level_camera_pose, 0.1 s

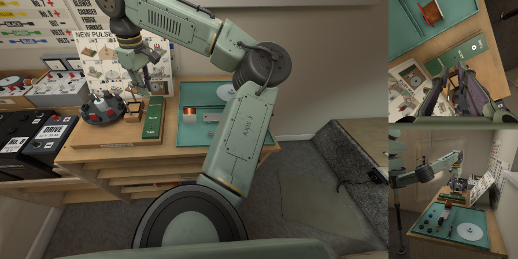R -175 300 423, 0 100 1, -42 0 -91, 21. Base. Head -3 52. Camera 468, 0 78 62, 100 0 0
R456575356500600501458500409021 B500500500 E500500

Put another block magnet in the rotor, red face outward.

R471578359500600501464501407021 E501499
